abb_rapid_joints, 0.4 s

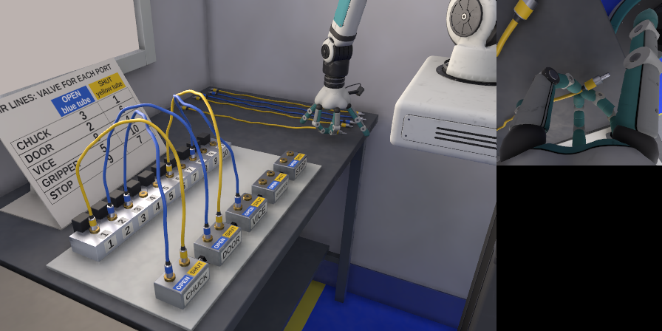R joints 40 51 108 0 21 -130, 427 -312 885, 0 0 -100, 1 100 0, 3, tips 0 -9 133, 103 -34 137, 6 8 133, -6 8 133, -103 -33 138. Torso joints 840. Base. Camera 54 900 1442, 42 -77 -47, -88 -47 -1
MoveAbsJ [40.4,50.7,108.1,-0.1,21.1,-129.9], vmax, fine, tool0;
g_MoveTo 3.2;
Set_thumb [0.0,-8.8,132.8];
Set_index [103.3,-33.5,137.5];
Set_middle [6.0,7.6,133.1];
Set_ring [-6.4,8.1,132.8];
Set_little [-103.0,-33.3,137.6];
Set_torso [840.2];
Set_base [0.0,0.0,0.0];

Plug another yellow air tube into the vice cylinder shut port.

MoveAbsJ [38.7,42.5,114.8,2.5,21.0,-117.9], vmax, fine, tool0;
g_MoveTo 0.0;
Set_thumb [0.0,-3.2,129.2];
Set_index [97.6,-31.6,141.4];
Set_middle [2.5,3.6,129.4];
Set_ring [-2.4,3.5,129.2];
Set_little [-92.8,-30.2,143.6];
Set_base [0.0,0.1,0.0];
